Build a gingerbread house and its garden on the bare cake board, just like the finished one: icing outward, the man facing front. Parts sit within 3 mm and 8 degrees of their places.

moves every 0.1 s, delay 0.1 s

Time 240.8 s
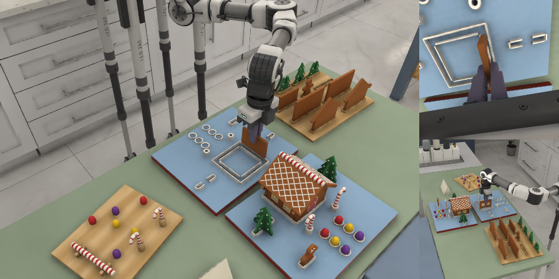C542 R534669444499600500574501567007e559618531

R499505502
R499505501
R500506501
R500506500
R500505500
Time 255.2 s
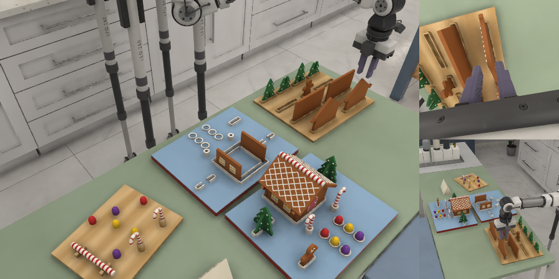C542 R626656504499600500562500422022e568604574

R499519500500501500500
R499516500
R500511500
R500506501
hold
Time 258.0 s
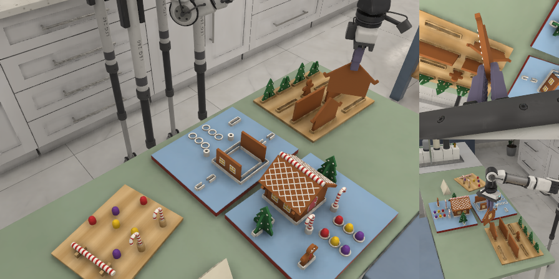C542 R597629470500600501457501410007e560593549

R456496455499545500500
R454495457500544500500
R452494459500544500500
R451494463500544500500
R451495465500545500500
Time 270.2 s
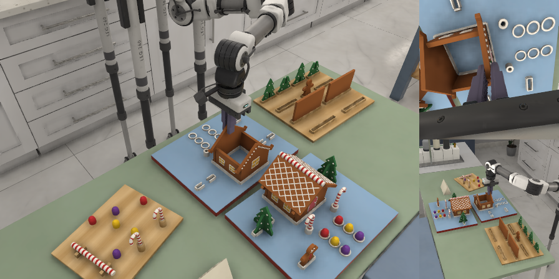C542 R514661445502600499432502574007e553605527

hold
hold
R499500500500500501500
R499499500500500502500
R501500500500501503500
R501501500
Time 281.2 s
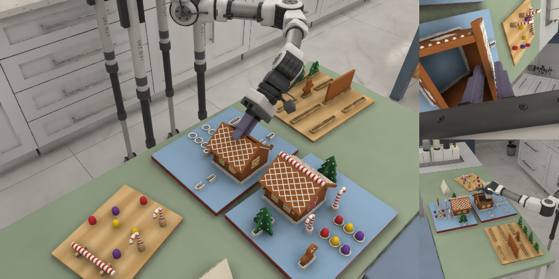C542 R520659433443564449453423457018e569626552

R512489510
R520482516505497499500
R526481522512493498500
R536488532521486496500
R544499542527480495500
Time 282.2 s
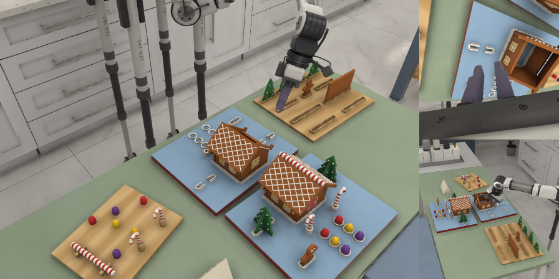C542 R557656467479596480487477404018e567599570

R554511551523468482500e501501512
R555509551520468480500e501502512
R556506552517468478500e500499513
R555506551515468476500e497492511
R553507548513470476500e495486508
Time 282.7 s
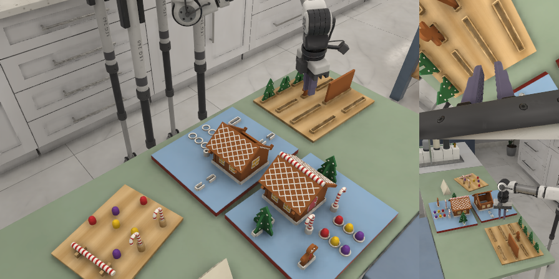C542 R585660493517598511540504409018e567599577

R541510538509477480500e496489505
R527512526505485485500
R514511513503493492500
R506508505
hold
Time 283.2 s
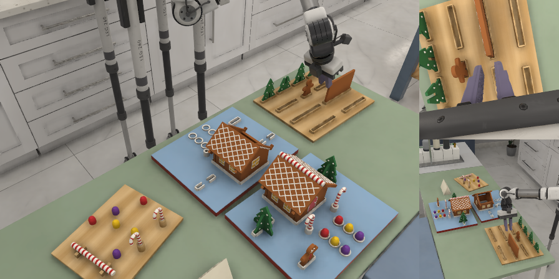C542 R597664505532591526562501421018e566596578

R501502500
hold
hold
R504506500500500500504
R507513501500499500500
R509519503
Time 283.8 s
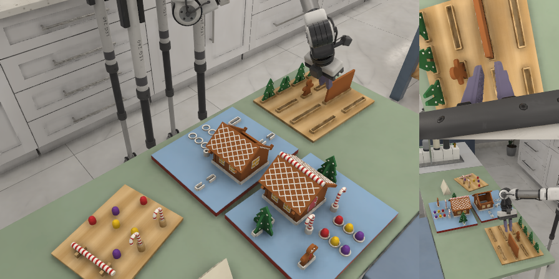C542 R599666505533591526562501421018e566598578

R508521505
R506518506
R504512504
R502506501
hold
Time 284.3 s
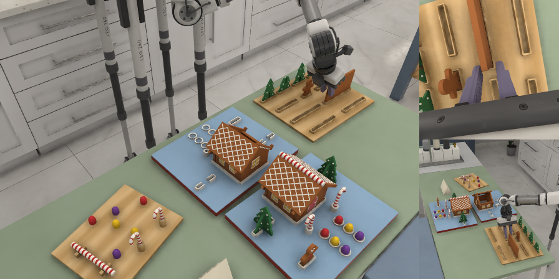C542 R602674507532591527562501422022e568601578

hold
hold
R500500500500500499478
hold
R500500500500500500500
hold
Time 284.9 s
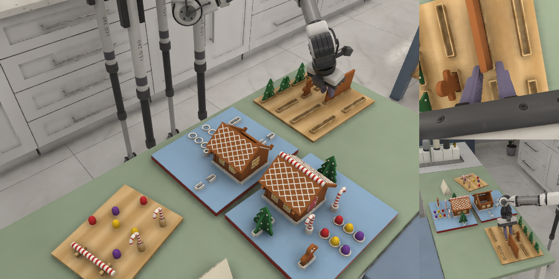C542 R602675507533591527562500422008e568601578

hold
hold
hold
hold
R500491500
R499482498500502500500
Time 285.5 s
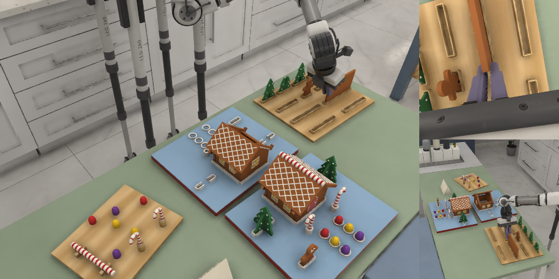C542 R602674507533591527562501422007e568601578

R489476487502509499500
R476478474505517498500e498495483
R464482463509523498500e500502472
R459488459511526498500e498500464
R456490458512528497500e493493459
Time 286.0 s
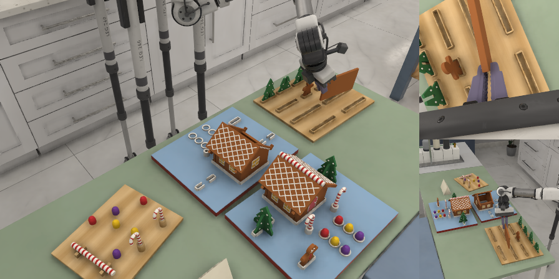C542 R589664494542587525536508407007e566598569

R455490461513528496500
R452490463514527496500
R450490463515527496500
R447491464516527497500
R445491466517526496500
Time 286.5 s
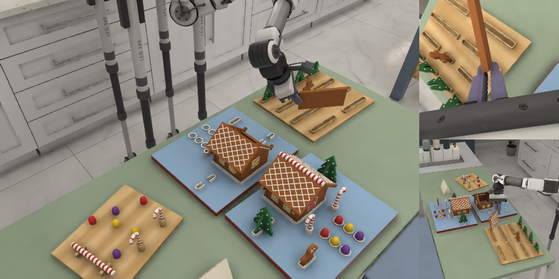C542 R564659474559578521491532406007e559593546

R444491470518524496500
R445490473519524495500
R446490475520523495500
R446490477521522495500e462493457
R445493479521521495500
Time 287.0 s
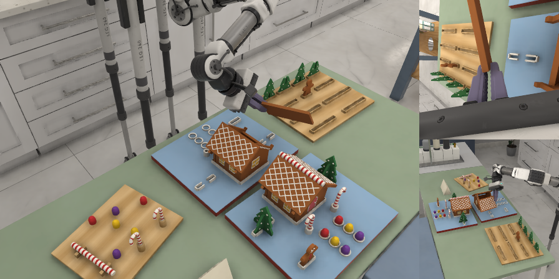C542 R539655462572567518462560429007e547591527

R447497482519519495500
R462507489513513497500
R481514494507506499500
R495514498503502500500
R499510499
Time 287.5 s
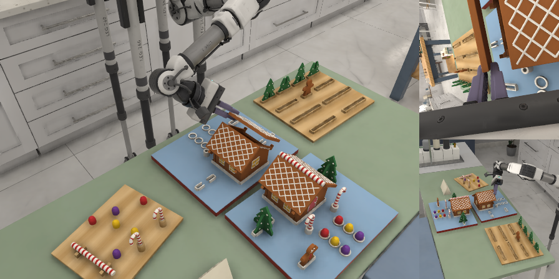C542 R520658455579559516452576457007e531594510

hold
hold
hold
R500500500
R499501499500500499500
R498502498
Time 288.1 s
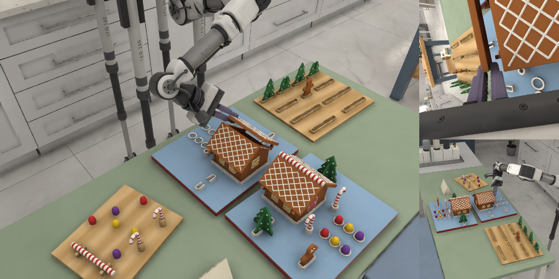C542 R520659455579559516452576457007e531594509

R498503498
R498503498
R498504498
R498504498
R498504498
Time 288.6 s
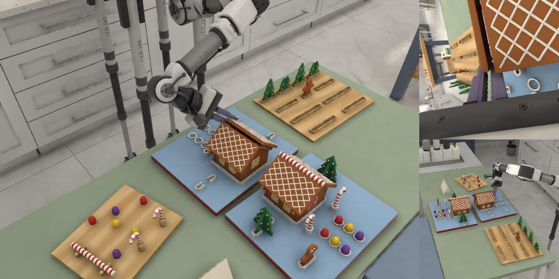C542 R519661454580558516452577457007e530596508

R498504498
R498503499
hold
R499501500500501500500
hold
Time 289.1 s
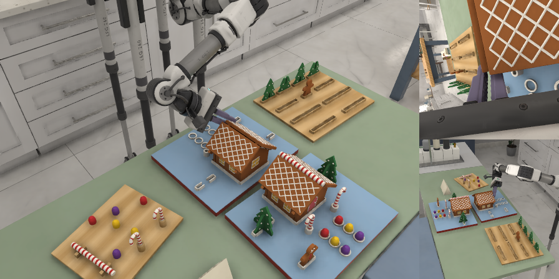C542 R518662454580558516453577457007e529597507

R500500500500500500500
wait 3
R500500500500500500514
R500500500500500500511
hold
hold
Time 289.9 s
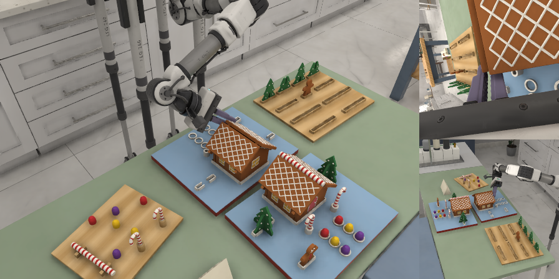C542 R518662454580558516453577457008e529597507

hold
hold
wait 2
R492495498
R484489497e486490496
R477484495e479484495
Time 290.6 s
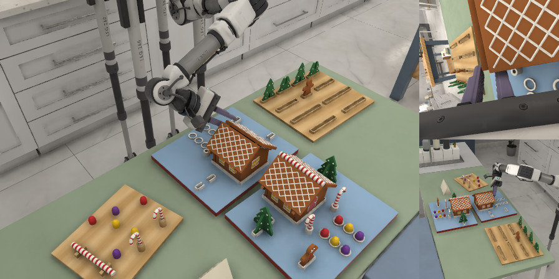C542 R515660453580558516453577457018e527595506

R477482496500501500500e479483496
R487483499502503503500e491485502
R502486504506505507500
R528494513510509513500
R549504521513514517500
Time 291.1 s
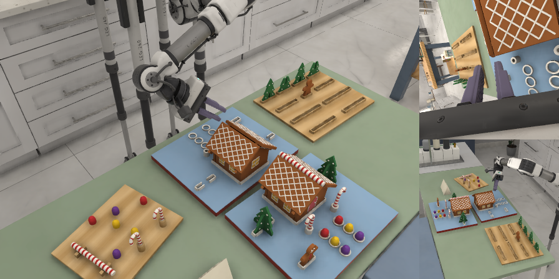C542 R513653454575564514443575466018e527588510

R561508527514517519500e559497555
R561509529514519520500e561509560
R557509533513520520500e556513566
R554510537512521520500e552521570
R550511543511523520500e546527574
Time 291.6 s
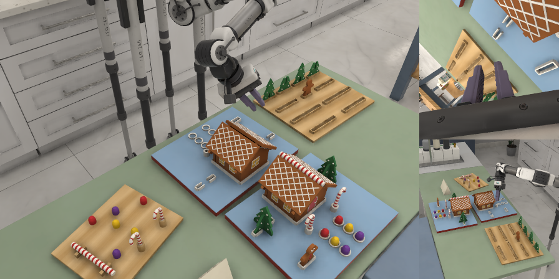C542 R543657470554584510416553506018e556591542

R547512547510524520500e538527579
R541510553508525520500e526523582
R534508557507525519500
R527507561505525519500
R522507564503525518500e497517582
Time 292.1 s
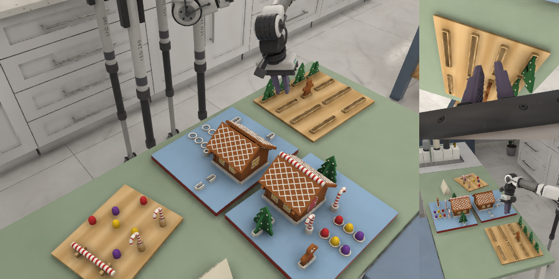C542 R562662497525597505415520549018e568603583

R517508565502525517500e490519580
R513509564501524516500
R510509553500520513500
R508508539500514509500
R505508520500508505500
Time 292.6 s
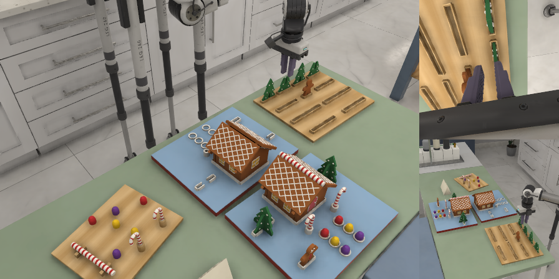C542 R569666526502600500437502577018e562614616

R502507506
R501505500
hold
hold
hold
R499505498
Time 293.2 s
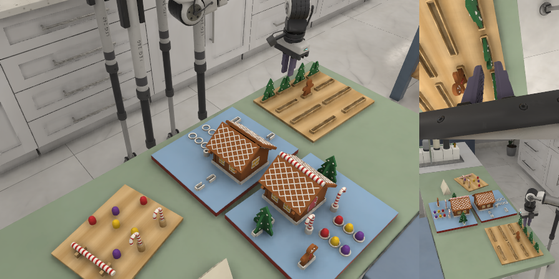C542 R569668527500600500439500579018e561616617

R498511497500499500500
R499516497
R500517499
R500514500
R500509500
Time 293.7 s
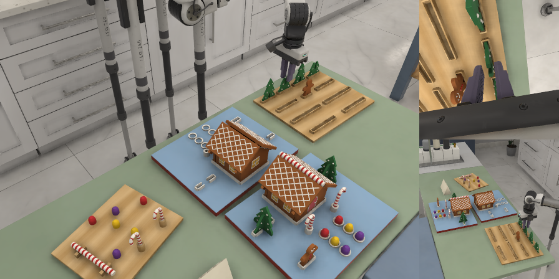C542 R569674527500600500438500578018e562619617

R500504499
hold
hold
hold
R500500500500500500482
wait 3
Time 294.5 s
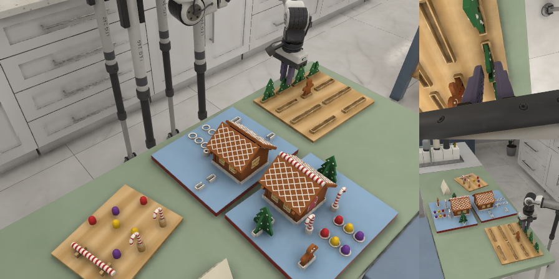C542 R569676526500600500438500578018e562619616

hold
hold
hold
hold
R499489499
R498477496
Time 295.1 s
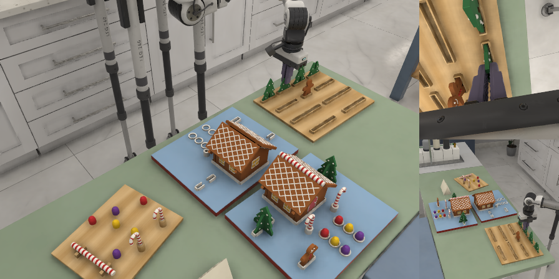C542 R569676526500600500438500578005e562619616

R494462486
R489455474
R483456459501499500500
R478465449
R475474442500499500500
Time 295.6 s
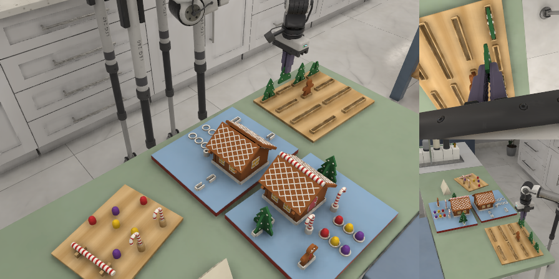C542 R564656514500600501437500578005e566607600

R473480440
R472485439499499500500
R473488439
R472491439499499500500
R470492439
